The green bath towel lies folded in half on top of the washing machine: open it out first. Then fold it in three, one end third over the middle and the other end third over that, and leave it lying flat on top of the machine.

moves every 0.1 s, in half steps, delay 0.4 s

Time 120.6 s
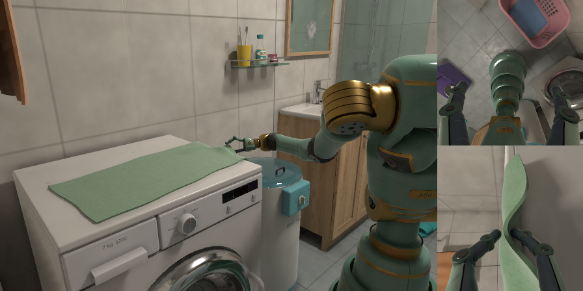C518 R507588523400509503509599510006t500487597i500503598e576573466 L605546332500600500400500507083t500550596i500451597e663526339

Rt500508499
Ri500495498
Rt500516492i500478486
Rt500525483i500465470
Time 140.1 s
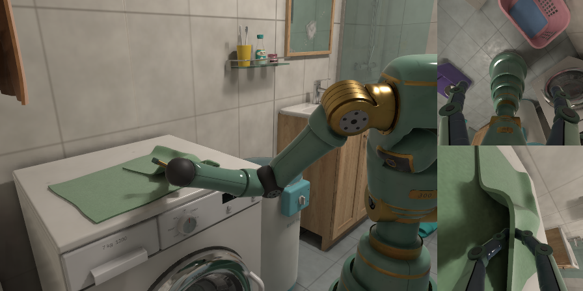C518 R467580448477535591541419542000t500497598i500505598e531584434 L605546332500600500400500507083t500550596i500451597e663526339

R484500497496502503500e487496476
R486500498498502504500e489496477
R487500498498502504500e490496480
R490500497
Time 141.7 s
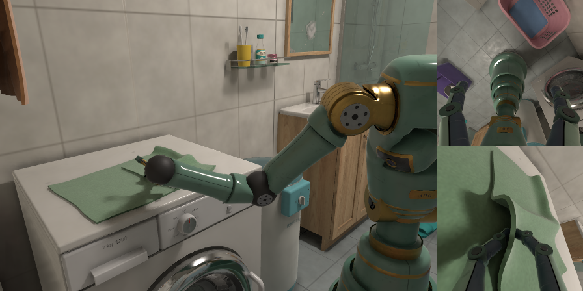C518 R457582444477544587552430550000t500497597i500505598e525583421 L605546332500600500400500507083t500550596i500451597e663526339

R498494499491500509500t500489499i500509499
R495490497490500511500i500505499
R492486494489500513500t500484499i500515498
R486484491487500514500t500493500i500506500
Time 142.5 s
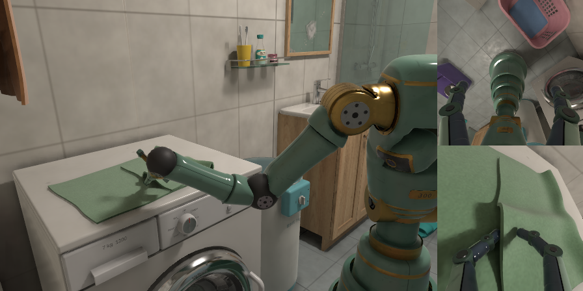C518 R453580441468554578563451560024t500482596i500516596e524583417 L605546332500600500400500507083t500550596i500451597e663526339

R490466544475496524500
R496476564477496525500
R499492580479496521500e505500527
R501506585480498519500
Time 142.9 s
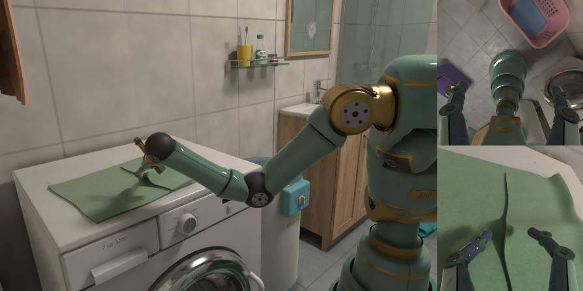C518 R449573442457559569567470568049t500469597i500529597e521580416 L605546332500600500400500507083t500550596i500451597e663526339

R505518578483500516500
R505524563489500513500
R503522544495500506500
R502516528
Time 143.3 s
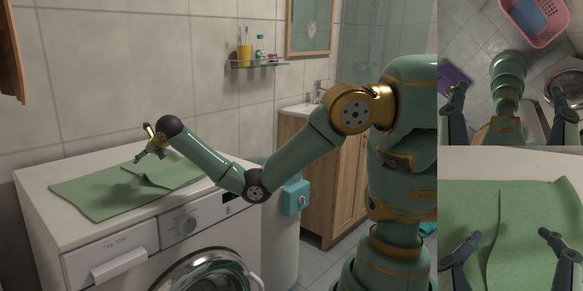C518 R448571455447561559568490572059t500464596i500535597e521580419 L605546332500600500400500507083t500550596i500451597e663526339

R503508512
hold
hold
R496506509497500496500
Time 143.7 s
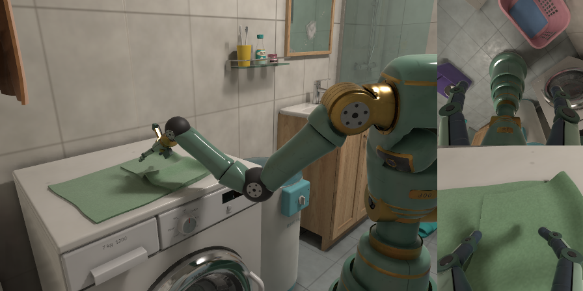C518 R448576467442561554569501573060t500464596i500535597e523581423 L605546332500600500400500507083t500550596i500451597e663526339

R490516515495500493500
R490522517496500494500
R490524515497500496500
R492520512496500498500
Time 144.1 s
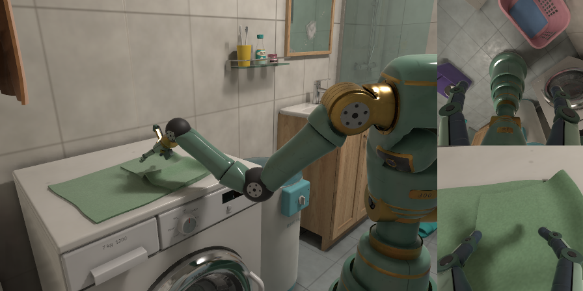C518 R448577468443562554569500573060t500464596i500535597e523580424 L605546332500600500400500507083t500550596i500451597e663526339

R494516508496500498500
R497510505497500496500
R500506504
R499504506500500500500
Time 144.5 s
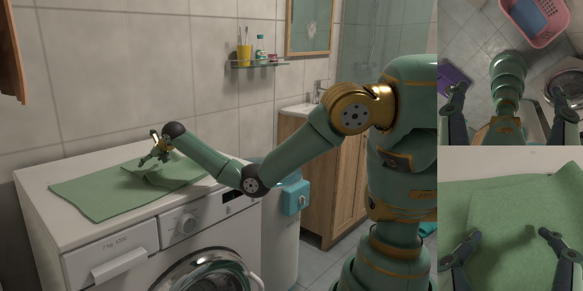C518 R445583471445566552569500572060t500464596i500535597e521579425 L605546332500600500400500507083t500550596i500451597e663526339

R497500510
R494498513
R491500514
R489498514
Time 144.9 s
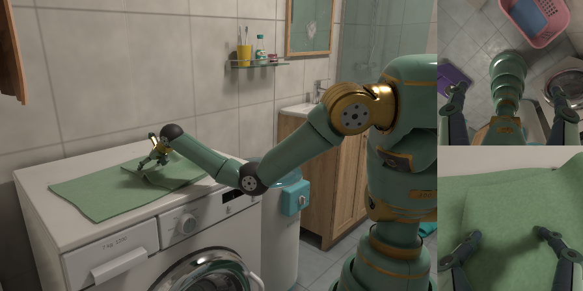C518 R444584472446567551569500573060t500464596i500535597e521578426 L605546332500600500400500507083t500550596i500451597e663526339

R490498515i500501500
R491500514
R492500512
R493498510
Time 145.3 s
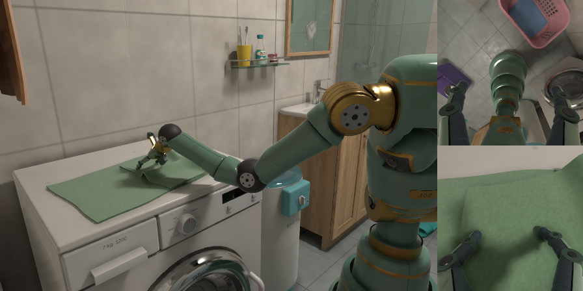C518 R442584474446567551569500573060t500464596i500535597e519576427 L605546332500600500400500507083t500550596i500451597e663526339

R497498507t500501500
hold
R501500503
hold
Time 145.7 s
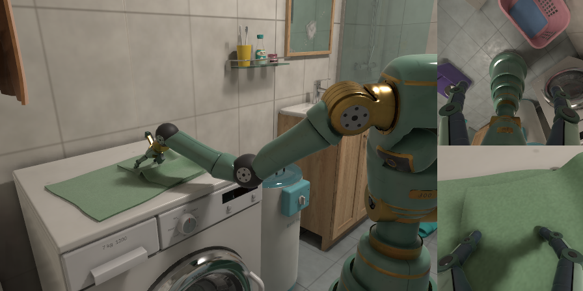C518 R440585476446567551569500573061t500464596i500536597e518574428 L605546332500600500400500507083t500550596i500451597e663526339

Ri500499500
hold
R505498504
R506498505
R513500506
R518500509
R522500510497502501500
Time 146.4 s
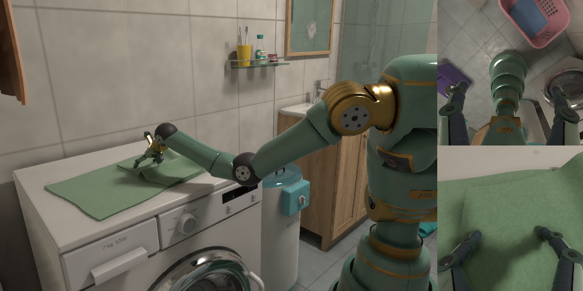C518 R440584477446567551569500573060t500464596i500535597e518573429 L605546332500600500400500507083t500550596i500451597e663526339

R525500512497504501500e513514506
R526500515500504500500i500501500
R528498516500506500500
R526498515500506500500i500502500
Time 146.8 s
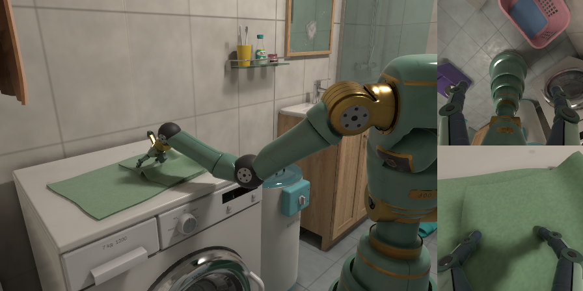C518 R443585478446567551569500572059t500464596i500534597e519575429 L605546332500600500400500507083t500550596i500451597e663526339

R524498514500504500500
R522498510
R518498509
R512498508t500501501
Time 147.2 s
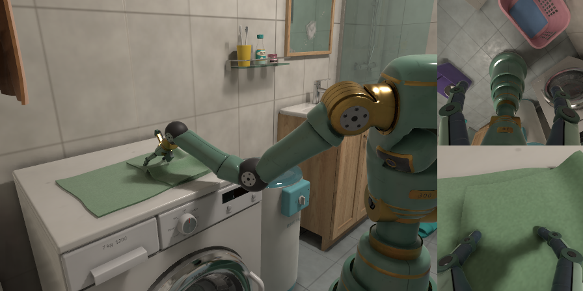C518 R448584481448567553572500569059t500464596i500534597e522578430 L605546332500600500400500507083t500550596i500451597e663526339

R505498507i500502500
R505498504i500502499
R503496504t500501500
R500496504i500502499
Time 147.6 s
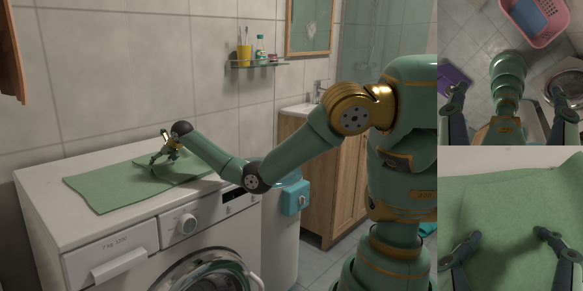C518 R452584483449567553572500569059t500464596i500535597e524579430 L605546332500600500400500507083t500550596i500451597e663526339

R497498507i500501500
R493498510i500500501
R493498510t500499500i500499501
R493498510
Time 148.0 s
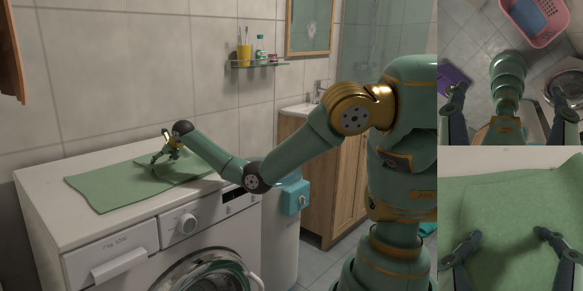C518 R452584483449567554572500569060t500465597i500536596e524579431 L605546332500600500400500507083t500550596i500451597e663526339

R493498510i500499500
R495498511
R496498509
R497498505
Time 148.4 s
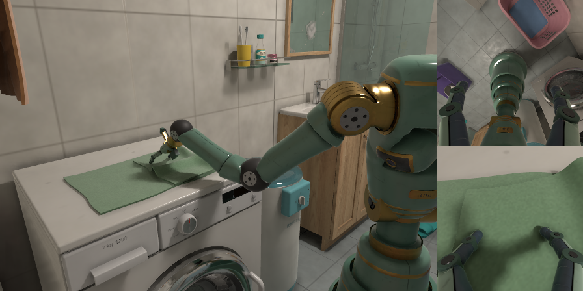C518 R450584485449567553572500569061t500465597i500536597e522577432 L605546332500600500400500507083t500550596i500451597e663526339

hold
hold
hold
hold
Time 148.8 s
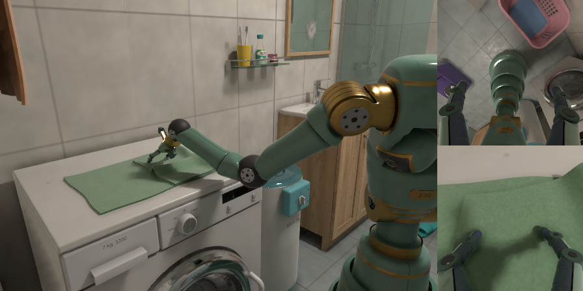C518 R449584486449567553572500569060t500464597i500535597e522576433 L605546332500600500400500507083t500550596i500451597e663526339

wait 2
R501490498502500501500
R496480494
R491468487504498502500
R487458481503496504500
R484456473503494504500
R479460465503494504500t500501500i500498500
R473470458505492504500i500499500
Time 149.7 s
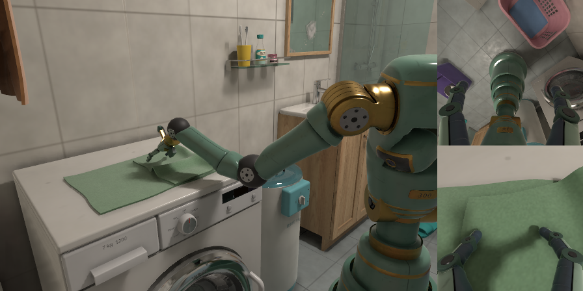C518 R448582486448567554572500569060t500464597i500535597e521575432 L605546332500600500400500507083t500550596i500451597e663526339

R470480452503492504500t500500499i500499500
R466486446503492504500
R462490444503492504500i500499500e489490486
R463494442503492504500t500501500
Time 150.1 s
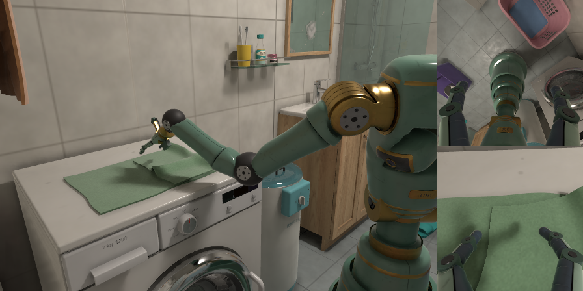C518 R443573478444563554569500572059t500465597i500535597e518573430 L605546332500600500400500507083t500550596i500451597e663526339

R464498441503492504500
R464500441501492503500
R465500443501492503500i500499500
R468506447501494503500t500501500
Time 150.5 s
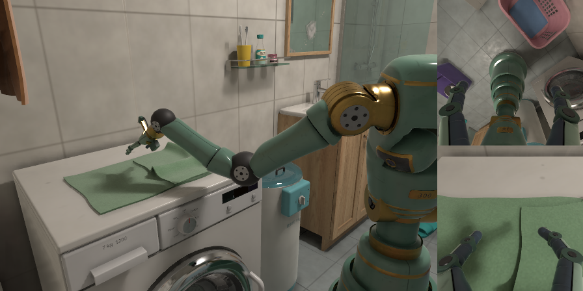C518 R435570466440561552565500576059t500465596i500534597e515571426 L605546332500600500400500507083t500550596i500451597e663526339

R470510448501494503500
R472520453501492503500
R473526458501494503500
R477530465500496500500
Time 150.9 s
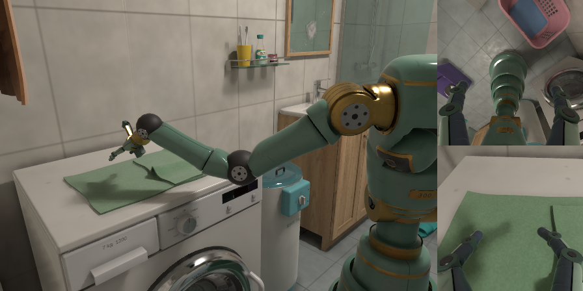C518 R428571455436559549561500579057t500466596i500534597e513569422 L605546332500600500400500507083t500550596i500451597e663526339

R480528473500496500500
R485522481
R491518487
R496510494
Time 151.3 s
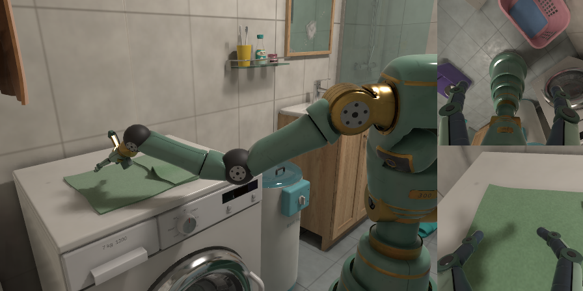C518 R421576443433557547557500582056t500466596i500533597e510566418 L605546332500600500400500507083t500550596i500451597e663526339

hold
hold
R509490504
R517484510498500499500
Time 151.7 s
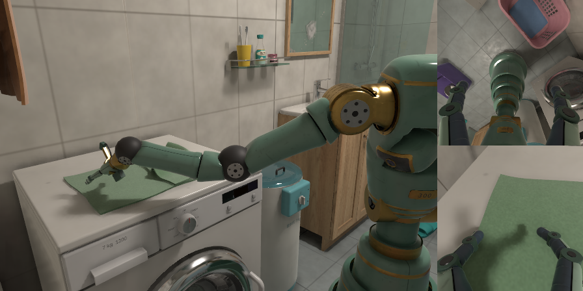C518 R418581439432557546556500583056t500466596i500533597e509564417 L605546332500600500400500507083t500550596i500451597e663526339

R525476517496502498500
R534472521497506496500
R545470526497508496500e516524512
R551472529497508496500
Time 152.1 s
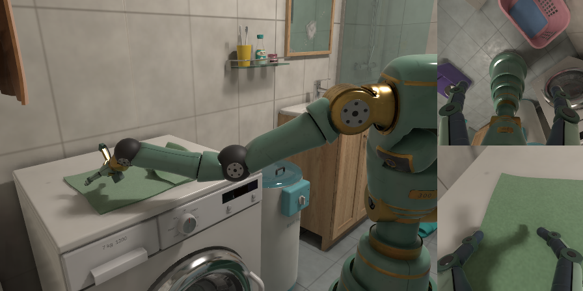C518 R418580439432558546556500583056t500466596i500533597e510565417 L605546332500600500400500507083t500550596i500451597e663526339

R556476531497508496500
R560480531497508496500
R561486534497508496500
R562492537497510496500
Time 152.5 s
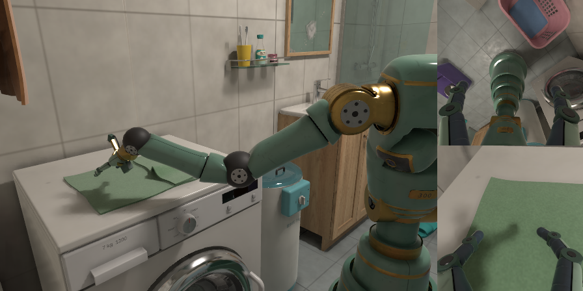C518 R426575444436560547559500581056t500466596i500533597e513570419 L605546332500600500400500507083t500550596i500451597e663526339

R566494538497510496500
R569496537497508496500e528528511
R566500538497506496500e529526514
R561504538495506496500e525522512
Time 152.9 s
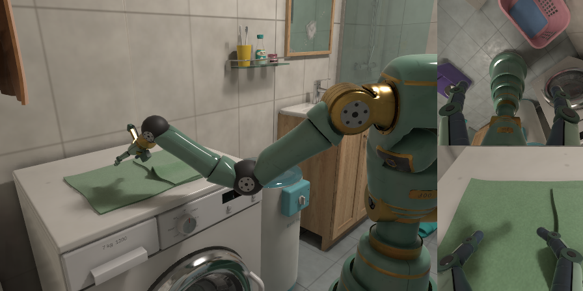C518 R438571451440563550564500577056t500466596i500533597e518576420 L605546332500600500400500507083t500550596i500451597e663526339

R551514533
R536524526498502499500
R523526518
R513522511
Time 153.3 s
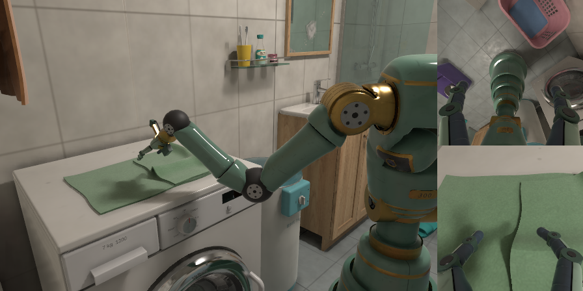C518 R452571459445565552568500573056t500466596i500533597e524582423 L605546332500600500400500507083t500550596i500451597e663526339

R505518507
R499514506
R497512505
R497512505
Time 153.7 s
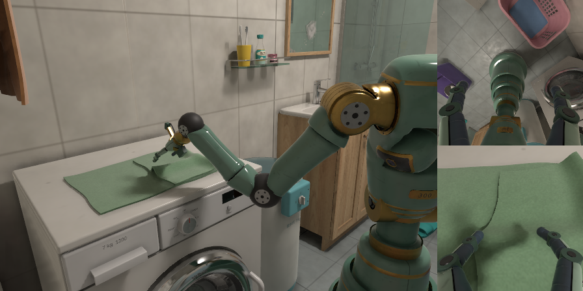C518 R459576463446567552569500572056t500466596i500533597e529586423 L605546332500600500400500507083t500550596i500451597e663526339

R498512508
R497510510
R496510509
R496510509
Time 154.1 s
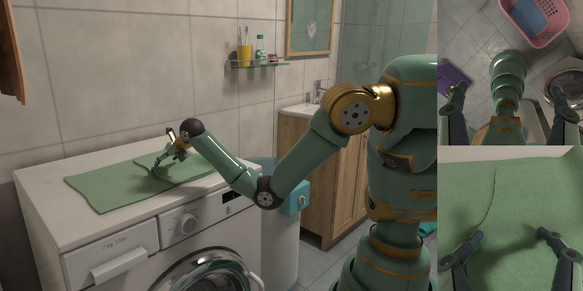C518 R459580464446567552569500572056t500466596i500533597e530587423 L605546332500600500400500507083t500550596i500451597e663526339

R496510509
R497508507
R500504504
R501502503
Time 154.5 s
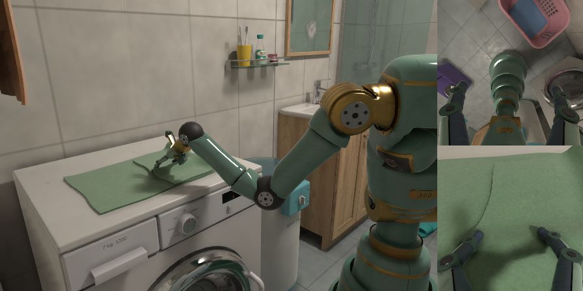C518 R458582466446567552569500572056t500466596i500533597e530587423 L605546332500600500400500507083t500550596i500451597e663526339

hold
hold
hold
hold
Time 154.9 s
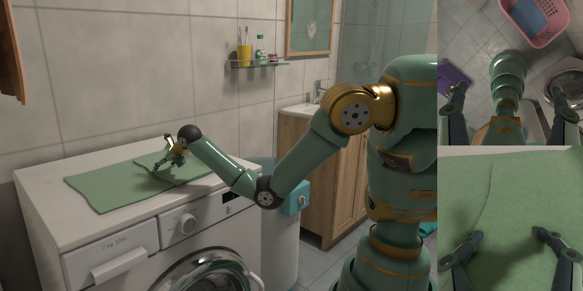C518 R457584467446567552569500572056t500466596i500533597e530587423 L605546332500600500400500507083t500550596i500451597e663526339

R499490502
R496480500
R489470495502500501500
R483462490
R471464482503496504500e479480503
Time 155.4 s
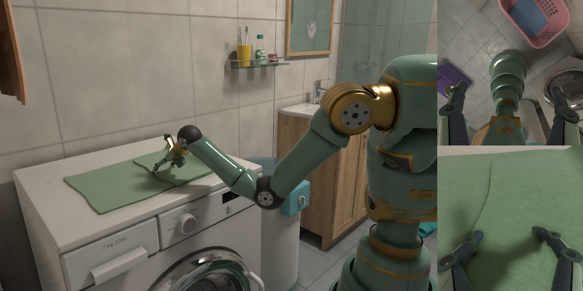C518 R457584467446567552569500572056t500466596i500533597e530586423 L605546332500600500400500507083t500550596i500451597e663526339

R461472475505494504500e479480503
R454482471504492506500
R451490468504490506500
R448494461504490506500
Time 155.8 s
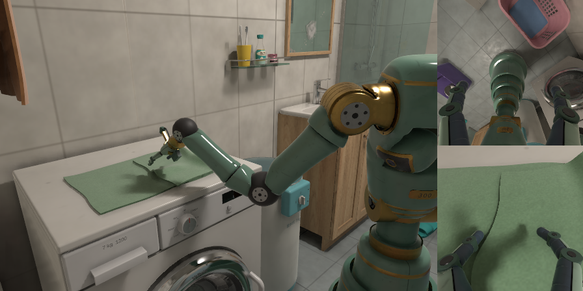C518 R452577464445565552568500573056t500466596i500533597e526583424 L605546332500600500400500507083t500550596i500451597e663526339

R447496459505492504500
R446498461503494504500
R445500462503494504500
R447504463501494503500
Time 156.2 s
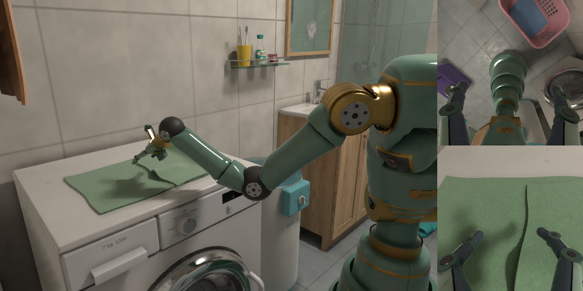C518 R443574458440562550564500577056t500466596i500533597e522580423 L605546332500600500400500507083t500550596i500451597e663526339

R449506467501494503500
R453510469501494503500
R457516468501492503500
R465522472
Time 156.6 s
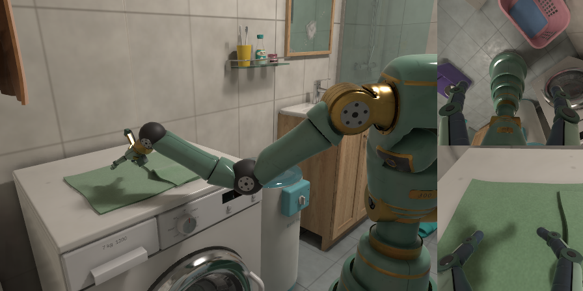C518 R429575448436559549560500580056t500466596i500533597e515572419 L605546332500600500400500507083t500550596i500451597e663526339

R470524479500494500500
R476522484
R486516489499496502500
R495506496
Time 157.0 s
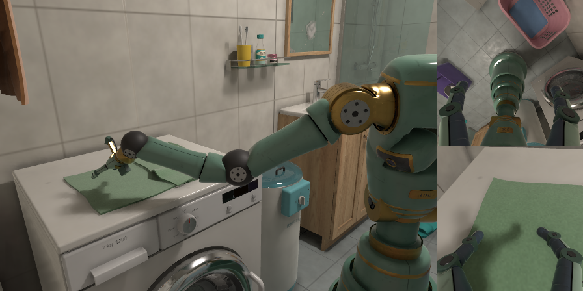C518 R419579441433558546557500582056t500466596i500533597e510565417 L605546332500600500400500507083t500550596i500451597e663526339

hold
hold
hold
hold
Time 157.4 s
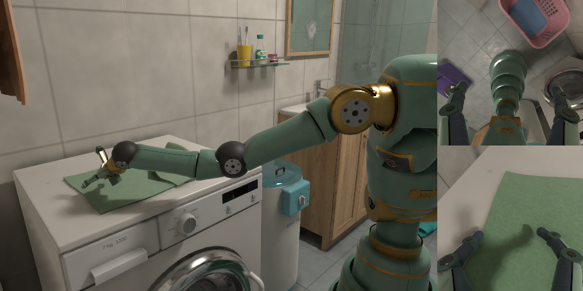C518 R415583438431557544554500584056t500466596i500533597e508561416 L605546332500600500400500507083t500550596i500451597e663526339

R504500502
R506504505
R508506506
R510508507
R508506506
R505504504
R504504502
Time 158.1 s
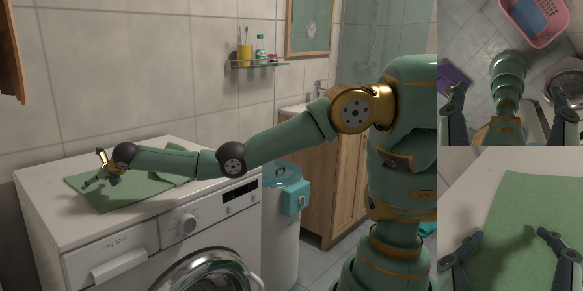C518 R416584438431557544554500584056t500466596i500533597e509562416 L605546332500600500400500507083t500550596i500451597e663526339

hold
R504502502
R502502501
R502504501
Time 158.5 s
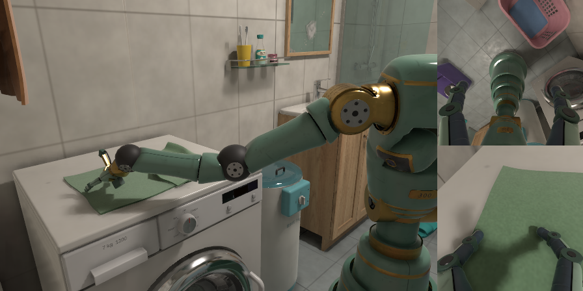C518 R416585439431557544554500584056t500466596i500533597e509563417 L605546332500600500400500507083t500550596i500451597e663526339

R504504502
R502498501
Rt500499500
R504498502
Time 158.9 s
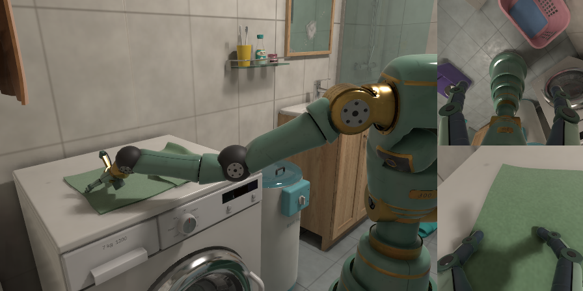C518 R417586439431557544554500584056t500466596i500533597e509564417 L605546332500600500400500507083t500550596i500451597e663526339

hold
hold
hold
Ri500501500
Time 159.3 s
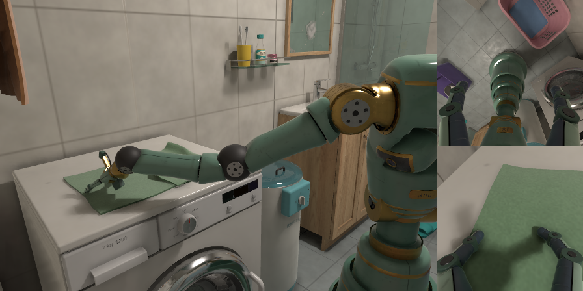C518 R416586439431557544554500584056t500467596i500534597e509563417 L605546332500600500400500507083t500550596i500451597e663526339

R503500504
hold
R504502502t500500501
Ri500499500
Rt500507500i500490500
Rt500513499i500481498
R501502503t500517498i500476496
Rt500515497i500478495
Rt500513498i500485497
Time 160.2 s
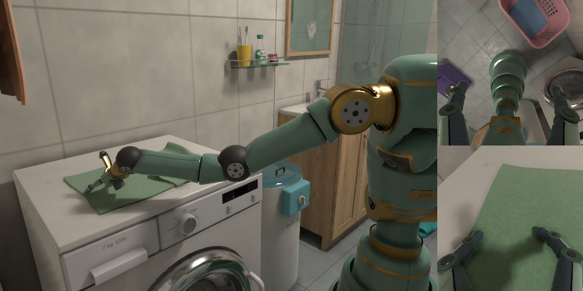C518 R417586439431557544554500584056t500466597i500533597e509564417 L605546332500600500400500507083t500550596i500451597e663526339

Ri500492499
Rt500501500i500501501
Rt500493502i500511503
Rt500488502i500517503
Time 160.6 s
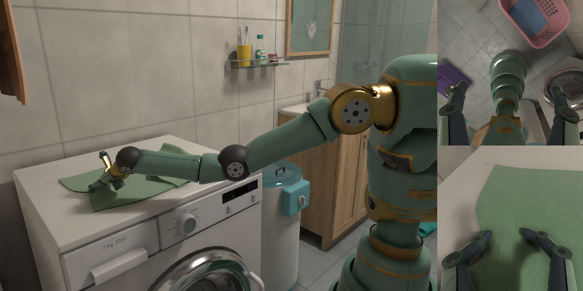C518 R417586439431557544554500584021t500481595i500513594e509563417 L605546332500600500400500507083t500550596i500451597e663526339

Rt500488502i500518503
Rt500489501i500516501
Rt500492500i500513500
Rt500494500i500511500
